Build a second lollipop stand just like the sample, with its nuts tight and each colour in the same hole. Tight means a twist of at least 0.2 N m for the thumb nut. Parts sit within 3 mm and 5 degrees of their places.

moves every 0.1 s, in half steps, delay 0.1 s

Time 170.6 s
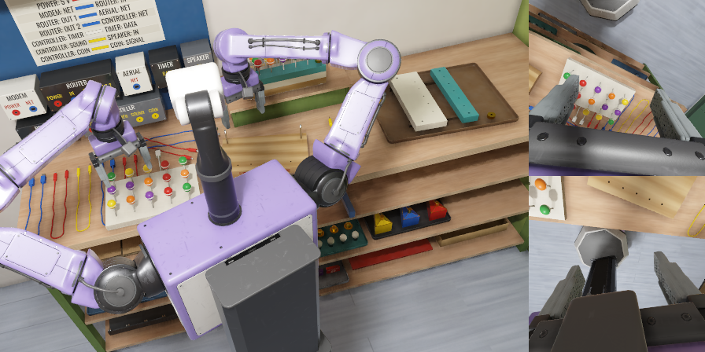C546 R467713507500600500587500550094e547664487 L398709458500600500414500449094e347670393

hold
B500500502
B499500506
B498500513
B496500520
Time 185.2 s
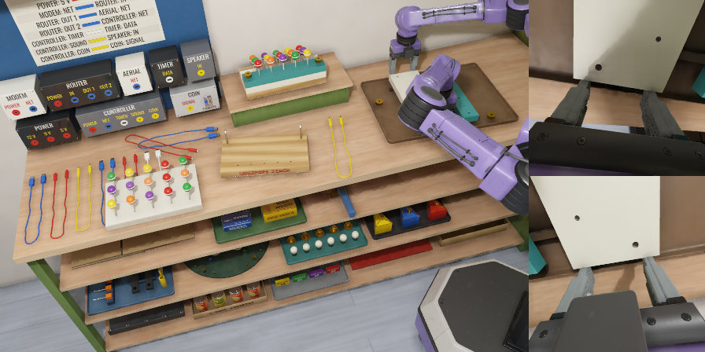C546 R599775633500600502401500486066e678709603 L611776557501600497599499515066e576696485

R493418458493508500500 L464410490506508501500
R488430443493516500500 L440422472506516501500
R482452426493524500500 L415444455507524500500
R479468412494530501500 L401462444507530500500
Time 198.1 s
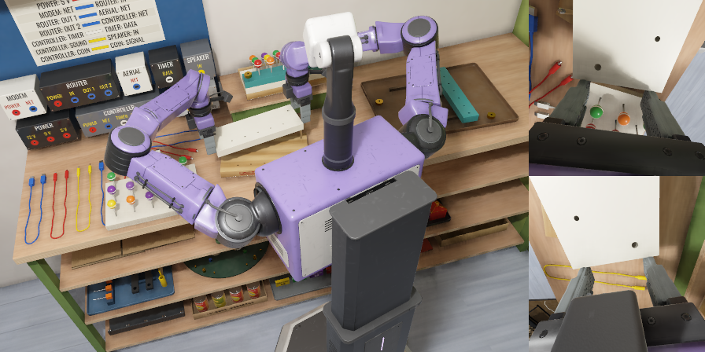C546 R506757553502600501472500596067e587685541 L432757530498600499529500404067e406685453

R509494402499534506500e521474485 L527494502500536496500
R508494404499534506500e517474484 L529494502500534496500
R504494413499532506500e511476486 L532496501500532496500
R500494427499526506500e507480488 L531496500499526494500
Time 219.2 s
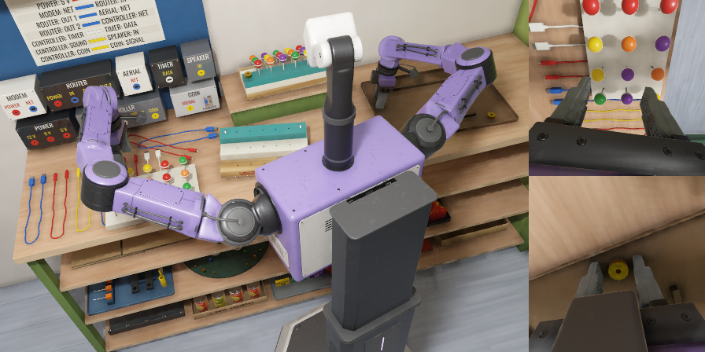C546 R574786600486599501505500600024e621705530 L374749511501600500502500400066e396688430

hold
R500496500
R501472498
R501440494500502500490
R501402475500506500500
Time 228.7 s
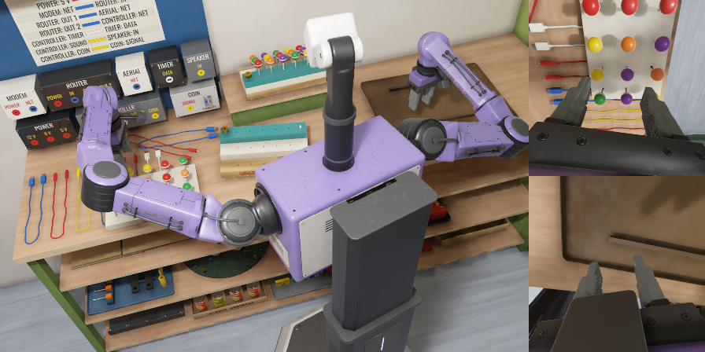C546 R607764567496600502588503548044e640739493 L374749511501600500502500400066e396688430

R679514507497516493500e510494469
R682518509497518493500
R680526510497518493500
R675536509499516494500
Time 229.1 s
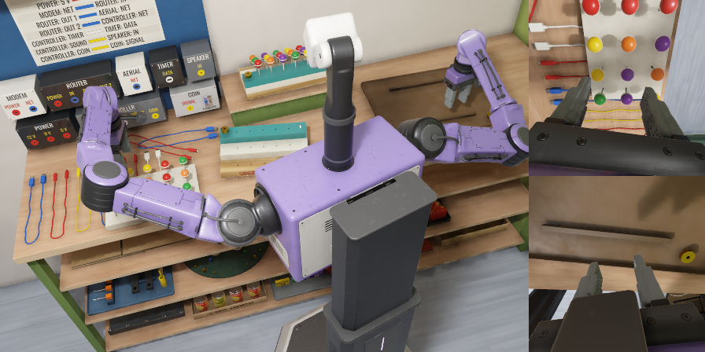C546 R636767569498600501592502540044e641738489 L374749511501600500502500400066e396688430

R651542506499514494500e488518519
R620540503498512496500e486516522
R579530502
R542516500
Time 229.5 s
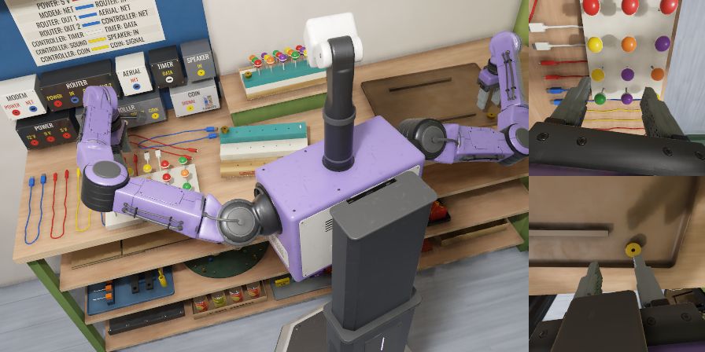C546 R660773570499600500595501532044e639740492 L374749511501600500502500400066e396688430

hold
hold
hold
hold
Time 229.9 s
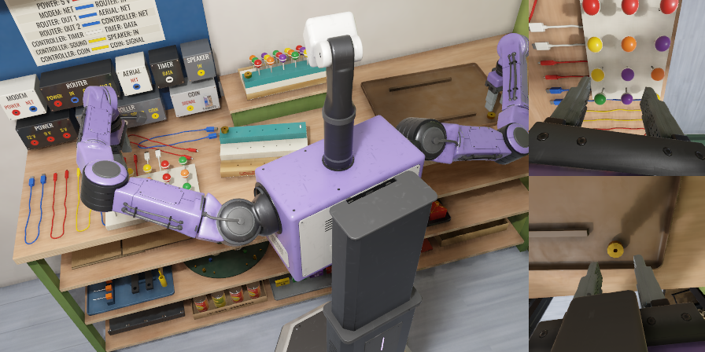C546 R663774570500600500595500531044e639741493 L374749511501600500502500400066e396688430

R499514506 L511500509500478500476
R495530511e499502502 L523500516500454500500
R495548511e500502496 L540502527500426500500
R496558507501500498500e499508490 L552502534500406500500
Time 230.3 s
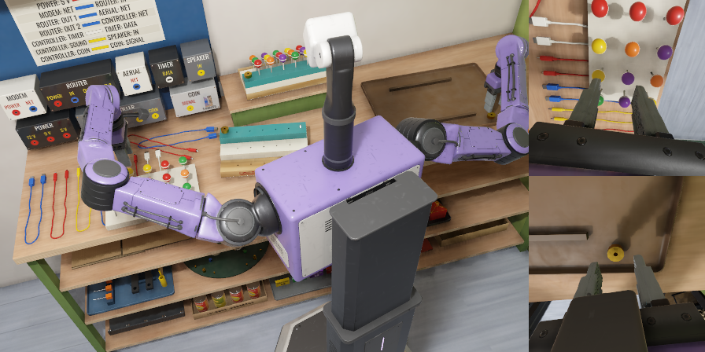C546 R663779571500600499595500531044e638741493 L378749514501600500530500405042e397688432

R499556502 L560504539500394500500
R501546498 L565504540500388500500
R500528500 L565504540500386500500
R500514500502500501473 L564504542500386500500
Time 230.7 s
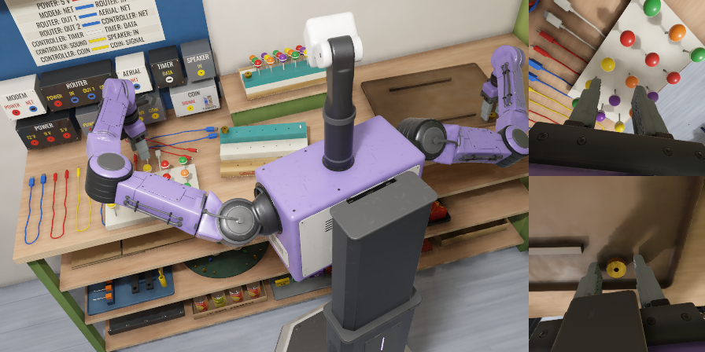C546 R663786571501600500595499531044e638742492 L388749519500600500576500435042e398687437

R500504500 L564504542500386500500
R500496500 L564504542500386500500
R500470500500496500500 L564504542500386500500
R500438500500490500500 L564504542500384500500
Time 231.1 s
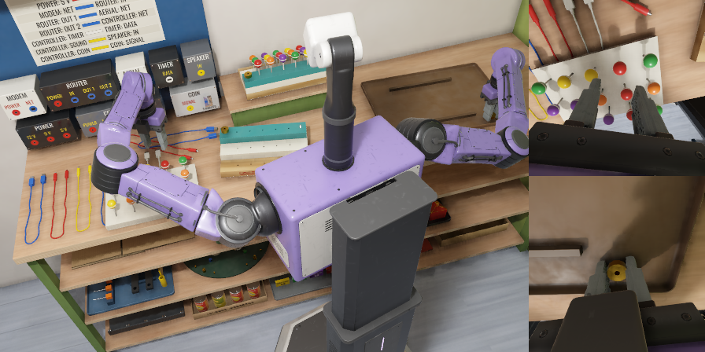C546 R663786571500600500595500532025e638742492 L399750527500600500600500494042e400687444

R496400500500466500500e511468509 L563504543502384501500
R485378498500442500490e510464513 L564504542502386501500
R446388493498420499500e512468500 L564504542502386501500
R404416488498408499500e514470485 L564504542501386498500
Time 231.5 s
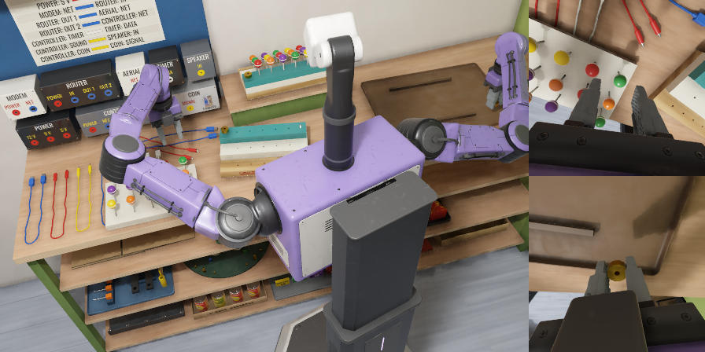C546 R660768571500600501583499556025e640737493 L409751534499600500582501557042e404687451

R365452483498404499500 L564504542501386498500
R344476479497404501500e511482479 L562504540500386500500
R330492478496406502500e507486488 L564504542500386500500
R328498479496406502500 L563504543500384500500
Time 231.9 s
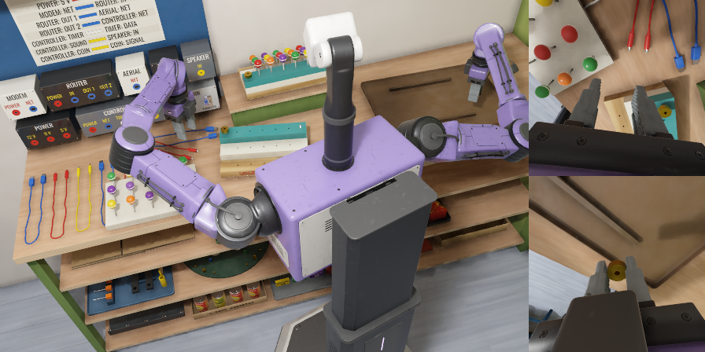C546 R636762569502600501542499591025e642734489 L419751541500600500530501595042e408688458

R325498479498408503500 L564504542502384501500
R325498479498408503500 L562506540500384500500
R325496479499408502500 L562508540500386500500
R325496479499408502500e488472561 L562512540500386500500
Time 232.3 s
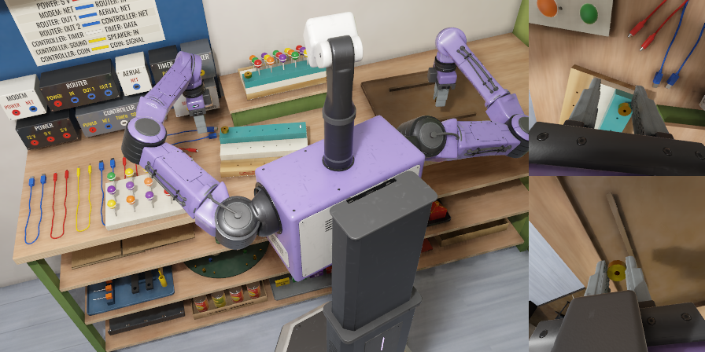C546 R608762566501600500491500600025e642731493 L430752548500600499465501594042e414689466

R325496479499408502500e483462574 L560516539502386501500
R326494477499408502500 L559518538502390501500
R326494477499408502500 L550516533500406500500
R329496477499408502500 L538512526500428500500
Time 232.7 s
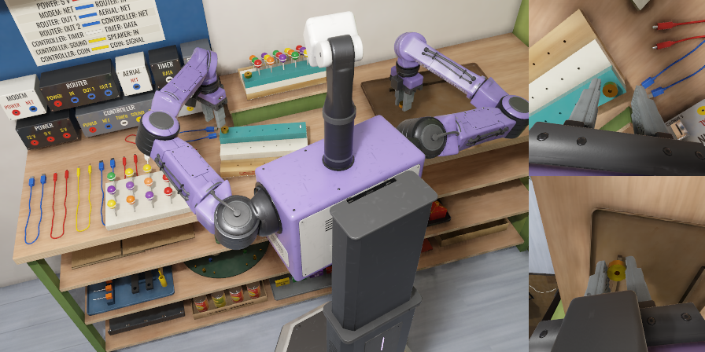C546 R578761563501600500442501581025e638722507 L439755555499600499417500555042e420692473

R329498477498408503500 L522508514500456500500
R330496478500408504500 L510504506
R329498480500408504500 L503502502501492498500
R329496480501408503500e373396588 L500500500
